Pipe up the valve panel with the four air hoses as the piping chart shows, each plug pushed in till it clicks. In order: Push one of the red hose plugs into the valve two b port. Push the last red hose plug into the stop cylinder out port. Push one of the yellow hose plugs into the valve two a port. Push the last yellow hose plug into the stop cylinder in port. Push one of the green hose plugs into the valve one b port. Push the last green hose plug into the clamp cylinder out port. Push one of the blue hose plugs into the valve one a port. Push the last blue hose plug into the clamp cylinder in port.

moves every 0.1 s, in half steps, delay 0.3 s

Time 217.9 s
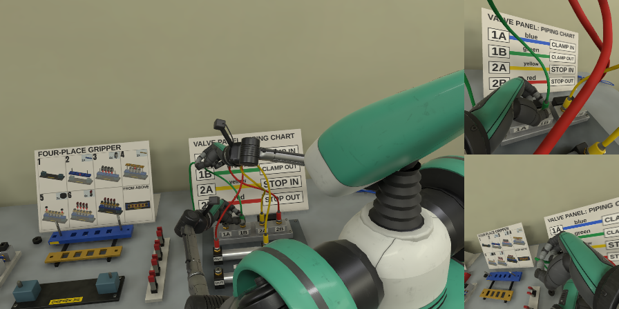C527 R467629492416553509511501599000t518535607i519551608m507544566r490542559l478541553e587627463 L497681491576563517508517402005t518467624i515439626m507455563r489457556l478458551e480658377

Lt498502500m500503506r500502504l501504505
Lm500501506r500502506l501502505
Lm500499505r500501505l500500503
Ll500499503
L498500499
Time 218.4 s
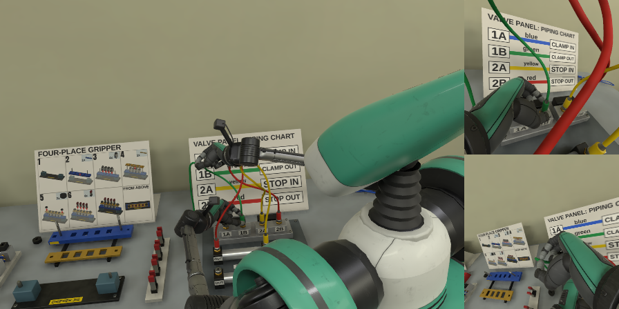C527 R467629492416553509511501599000t518535607i519551608m507544566r490542559l478541553e587627463 L497681491576563517508517402011t516472624i515434626m507458568r490459560l478460555e480658377

L494504494499500502500m499500502r500500501l501500501
L487496491
L478480490
L465466487l500501500
L454460479
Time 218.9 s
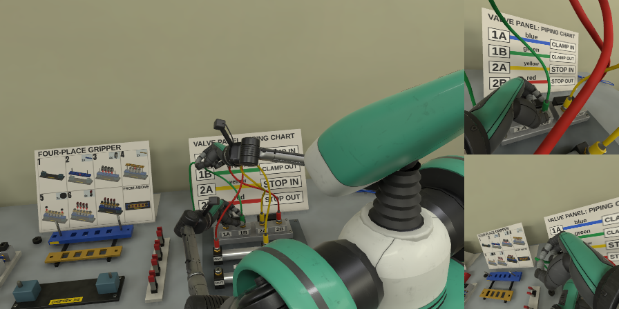C527 R467629492416553509511501599000t518535607i519551608m507544566r490542559l478541553e587627463 L497682491576563517508517402012t515472624i515433626m507457573r490460565l478460559e480658377

L446464477497496501500e464490479
L438472474497490501500e461492472
L433484478494482501500
L431496486492472502500
L433506492492466502500
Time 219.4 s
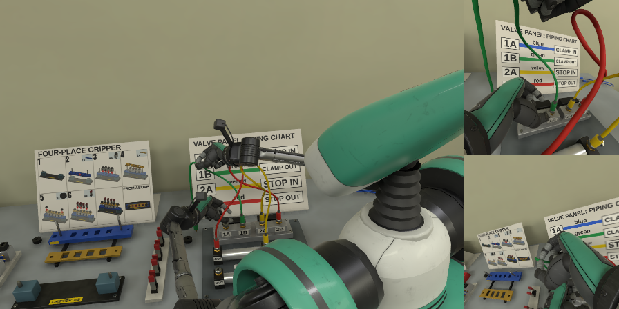C527 R467629492416553509511501599000t518535607i519551608m507544566r490542559l478541553e587627463 L485674486575564518510516402012t515472624i515433626m506457574r490460566l478461559e472656372

L437514495492464502500
L445516500491462503500
L456516509491462503500
L467516514491462503500
L476518518491460503500
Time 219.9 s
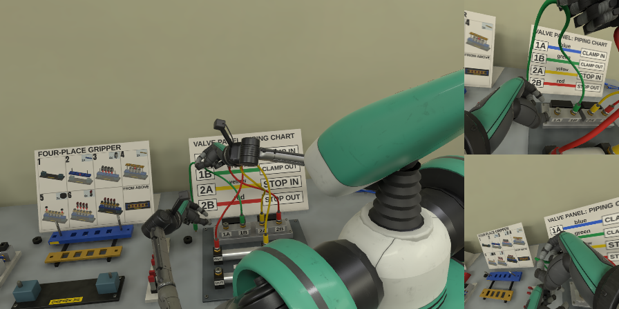C527 R467629492416553509511501599000t518535607i519551608m507544566r490542559l478541553e587627463 L467674484567567533537509407012t515472624i515433626m506457574r490460566l478461559e467657365

L484518521490460505500
L487516523490462505500
L485516523491462503500
L485520523489462502500
L485520523491462503500e519496529
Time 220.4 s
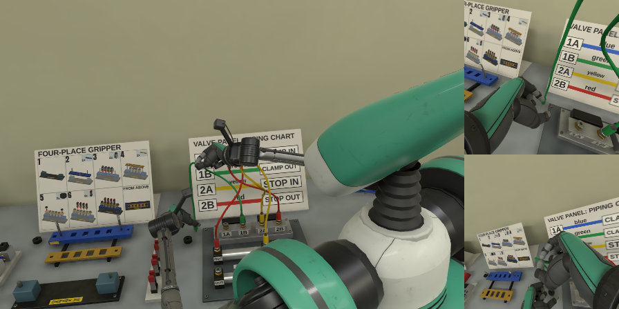C527 R467629492416553509511501599000t518535607i519551608m507544566r490542559l478541553e587627463 L460679488552572547564504423012t515472624i515433626m506457574r490460566l478461559e469659365

L487516520491466503500e510490528
L489512514492474505500e505488522
L493506510496484502500e501490517
L497504505497492501500e499492509
L499502502
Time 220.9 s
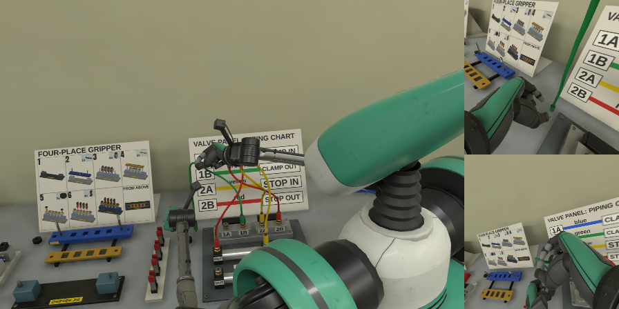C527 R467629492416553509511501599000t518535607i519551608m507544566r490542559l478541553e587627463 L454684495532578555586500450012t515472624i515433626m506457574r490460566l478461559e474658372

hold
hold
hold
L502502501502502501500
L503508502503506502500
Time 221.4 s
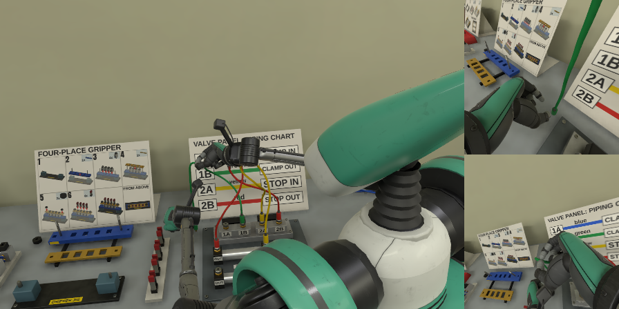C527 R467629492416553509511501599000t518535607i519551608m507544566r490542559l478541553e587627463 L453685496528579555589499455012t515472624i515433626m506457574r490460566l478461559e474657374

L506516506505512503500
L507522512507516504500
L509528515508514503500
L511532519506510502500
L513530520503506502500
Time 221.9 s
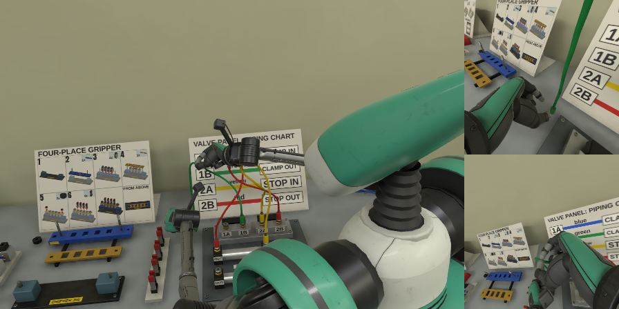C527 R467629492416553509511501599000t518535607i519551608m507544566r490542559l478541553e587627463 L454687497530578555586502449012t515472624i515433626m506457574r490460566l478461559e474657373

L513526520
L508520513
L505512508
hold
hold
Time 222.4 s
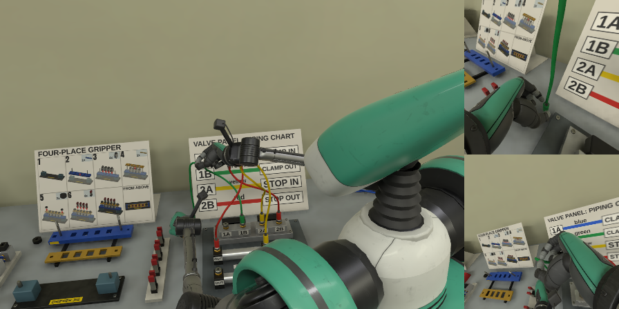C527 R467629492416553509511501599000t518535607i519551608m507544566r490542559l478541553e587627463 L458695502533576556582505444012t515472624i515433626m506457574r490460566l478461559e477656377

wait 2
L499498502t500497500i500505499
Lt500495500i500507500
Lt500495500i500506500
Lt500495500i500506500
Lt500496500i501507500
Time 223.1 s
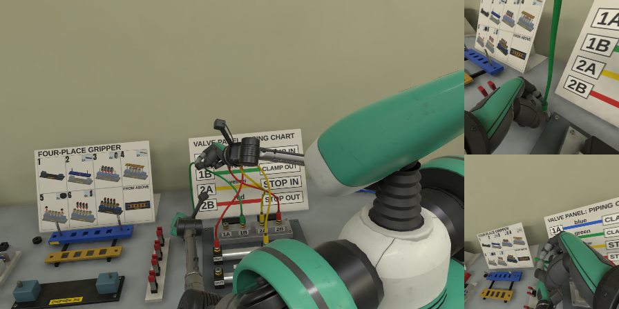C527 R467629492416553509511501599000t518535607i519551608m507544566r490542559l478541553e587627463 L457696503533576556583506444008t515470624i515437626m506457574r490460566l478461559e477656378

Lt500497499i501505499
Lt501491497i502510496m500500498r500500498l501499499
Lt502484494i503515493m500500497r500500497l501500497
Lt502482493i503516493l501499497
Li502517494m500500497r500500497
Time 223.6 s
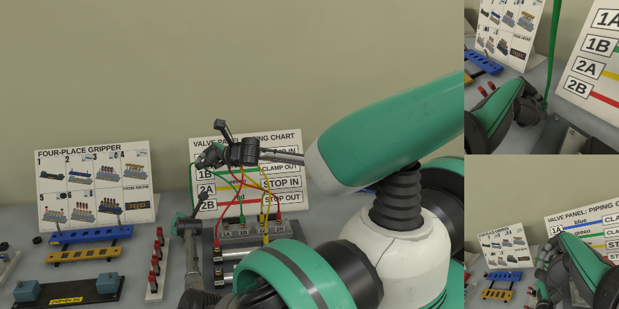C527 R467629492416553509511501599000t518535607i519551608m507544566r490542559l478541553e587627463 L457696503533576556583506444003t515468625i516442626m506457574r490460566l478461559e477656378

Lm500500497r500500497l501499498
Lt502484495m500500497l500500498
Li503518493m500500497r500500497l500500498
Lt502491498i502511496m500500497l500500498
Re493528488 Lt501493498i501508497m500500497r500499497l500499498
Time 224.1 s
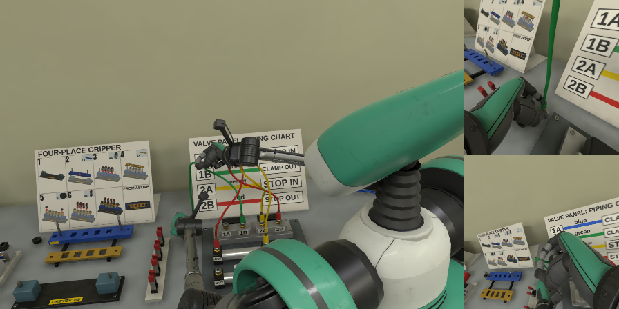C527 R467629492416553509511501599000t518535607i519551608m507544566r490542559l478541553e587627463 L457696503533576556583506444001t515466624i516442626m506457569r490460561l479460555e477656378

Re485552479 Lm500500497l500499498
Re479564470 Lt501491498i501507498
Rt500506497i501494497r500501499l500500499e475562465 Lm500499498r500499499l500499499
Rt500507497m500500499r500501498e474560459
Rt500507496i501493496m500501498l500500498e470556454
